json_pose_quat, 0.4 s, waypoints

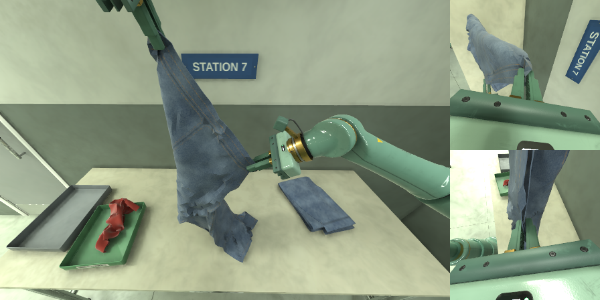R 418 -77 1393, 24 73 -64, 96 -8 27, 6. L 461 130 1686, 54 -9 -84, 82 -16 54, 6. Base. Head 0 37. Camera 100 0 1692, 80 0 -60, 0 -100 0
{"right": {"position": [0.418, -0.077, 1.393], "rotation": [0.186, -0.628, -0.651, -0.384], "gripper": 0.006}, "left": {"position": [0.461, 0.130, 1.686], "rotation": [0.214, 0.740, 0.610, 0.186], "gripper": 0.006}, "base": [0.000, 0.000, 0.000], "head": [0.001, 0.649]}

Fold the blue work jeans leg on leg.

{"right": {"position": [0.422, -0.108, 1.449], "rotation": [0.104, -0.640, -0.663, -0.375], "gripper": 0.007}, "left": {"position": [0.461, 0.150, 1.702], "rotation": [0.231, 0.723, 0.616, 0.209], "gripper": 0.007}, "head": [0.000, 0.651]}
